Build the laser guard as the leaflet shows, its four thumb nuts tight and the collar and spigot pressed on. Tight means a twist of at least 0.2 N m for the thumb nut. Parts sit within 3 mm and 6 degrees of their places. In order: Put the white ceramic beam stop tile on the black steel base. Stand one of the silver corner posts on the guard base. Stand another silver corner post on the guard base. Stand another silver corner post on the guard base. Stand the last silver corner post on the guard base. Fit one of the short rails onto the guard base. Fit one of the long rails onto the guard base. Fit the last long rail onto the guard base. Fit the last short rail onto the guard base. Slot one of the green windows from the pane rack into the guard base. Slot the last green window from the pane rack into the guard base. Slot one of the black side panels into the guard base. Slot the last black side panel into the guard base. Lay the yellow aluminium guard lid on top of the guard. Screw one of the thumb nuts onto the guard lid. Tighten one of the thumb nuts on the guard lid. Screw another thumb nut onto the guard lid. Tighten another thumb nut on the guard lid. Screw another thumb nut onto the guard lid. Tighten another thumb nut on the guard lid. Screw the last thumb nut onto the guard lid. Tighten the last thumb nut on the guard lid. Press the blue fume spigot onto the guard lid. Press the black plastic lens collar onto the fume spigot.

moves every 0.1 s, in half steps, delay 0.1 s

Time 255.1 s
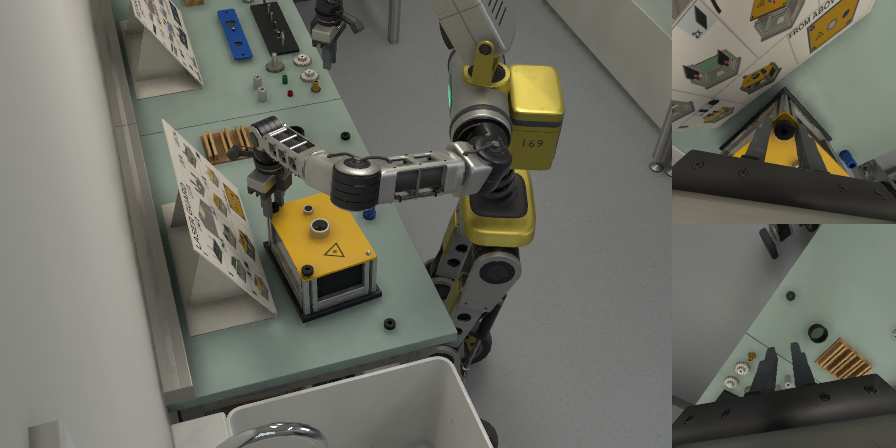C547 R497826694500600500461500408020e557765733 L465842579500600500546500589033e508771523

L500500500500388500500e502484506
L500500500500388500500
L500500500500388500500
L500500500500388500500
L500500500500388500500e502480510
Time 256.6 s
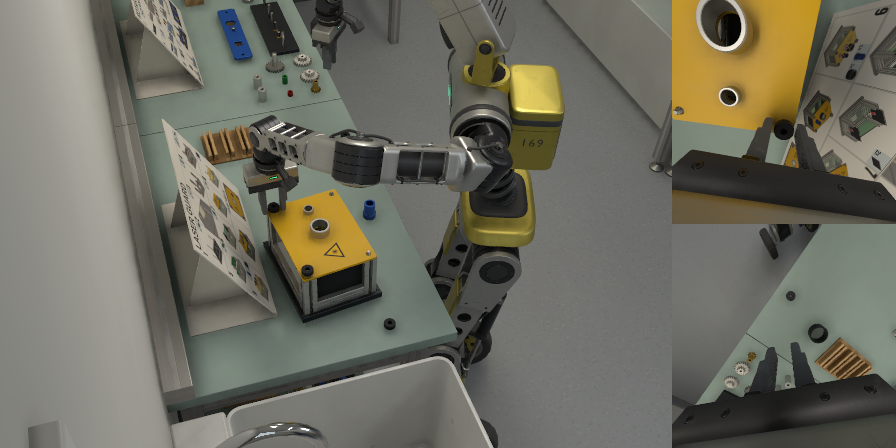C547 R497826694500600500461500408020e557765733 L465842579500600500405500468025e508762528

hold
L500500500500508500500
L500500500500546500500
L500500500501588502500
L500500500501608502500
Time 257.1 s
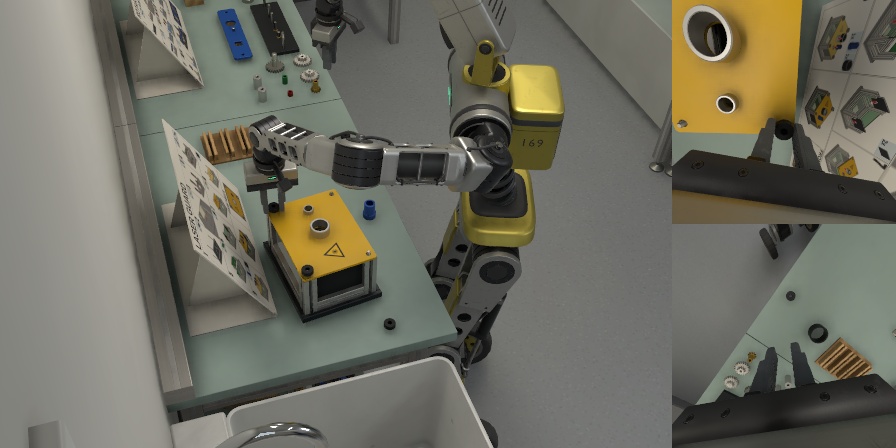C547 R497826694500600500461500408020e557765733 L465842579500600500400500490024e508763528

L500500500500612500500e500512494
L500500500500614500500
L500500500501614502500
L500500500501612502500
L500500500500612500500
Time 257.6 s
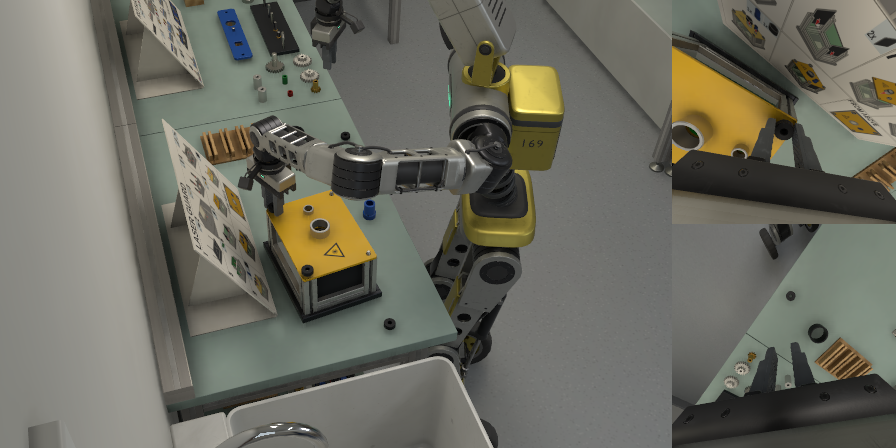C547 R497826694500600500461500408020e557765733 L465842579500600500441500581024e508767525

L500500500500612500500e500510494
L500500500500612500500
L500500500500612500500
L500500500502612499500
L500500500500614500500e500508496
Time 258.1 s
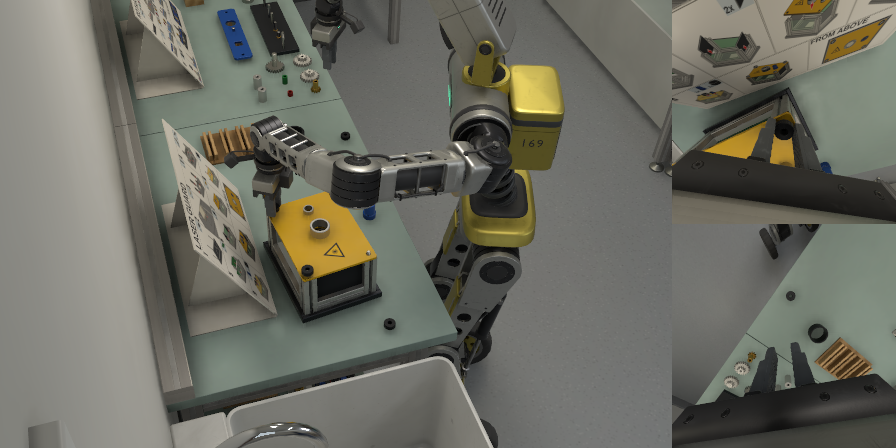C547 R497826694500600500461500408020e557765733 L465842579500600500539500592024e508770524

L500500500500612500500
L500500500500612500500
L500500500500612500500
L500500500500614500500
L500500500500612500500e499506498
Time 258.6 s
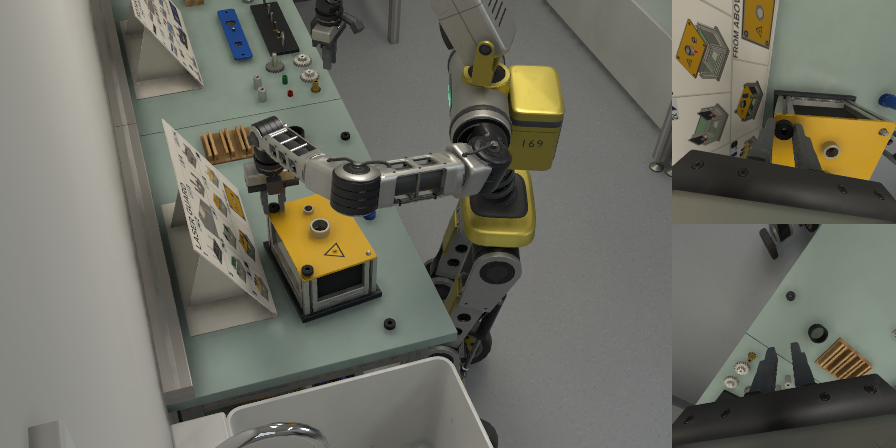C547 R497826694500600500461500408020e557765733 L465842579500600500599500513024e507774522

L500500500499612498500
L500500500499612498500
L500500500500614500500
L500500500500614500500e501502497
L500500500500612500500
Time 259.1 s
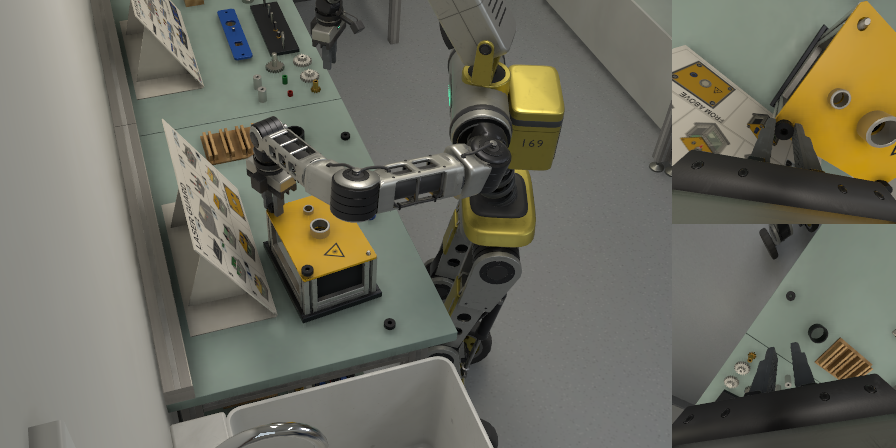C547 R497826694500600500461500408020e557765733 L465843579500600500562500421024e507776522

L500500500500612500500
L500500500500612500500
L500500500500612500500
L500500500500612500500
L500500500500606500500e500502500
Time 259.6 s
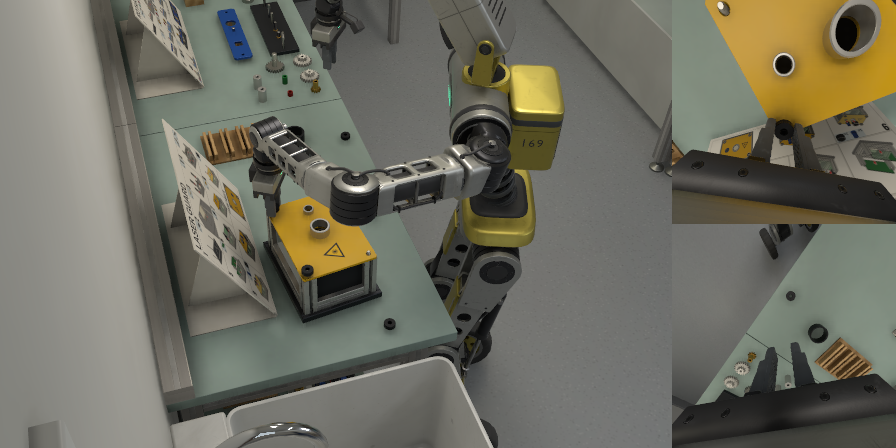C547 R497826694500600500461500408020e557765733 L465843579500600500464500407024e507778521

L500500500498568501500
hold
L500500500500504500500
hold
hold
L500500500500500500510
